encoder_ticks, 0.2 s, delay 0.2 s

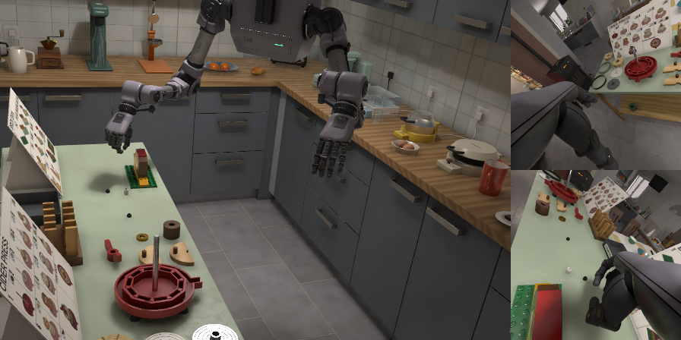R joints -9 21 109 21 -62 0, 437 -357 959, 0 0 -100, 99 12 0, 10, tips 16 29 108, 22 64 110, 5 43 74, -11 40 66, -27 37 60. L joints 31 27 97 27 -90 3, 592 425 1179, 0 0 -100, -100 0 0, 96, tips 15 12 123, 26 -105 124, 5 -106 125, -16 -106 122, -40 -102 103. Torso joints 794. Base. Camera 1920 757 1730, -85 -34 -40, -41 91 10
1945,2290,3291,2286,1342,2051,10,16,29,108,22,64,110,5,43,74,-11,40,66,-27,37,60,2395,2357,3152,2354,1027,2084,96,15,12,123,26,-105,124,5,-106,125,-16,-106,122,-40,-102,103,794,0,0,2048

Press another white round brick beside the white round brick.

2146,2240,3100,2377,1301,1827,10,15,28,109,22,64,110,5,43,74,-12,40,66,-28,37,59,2396,2358,3151,2356,1027,2084,96,15,12,123,26,-105,124,5,-106,125,-16,-106,122,-40,-102,103,794,0,0,2048
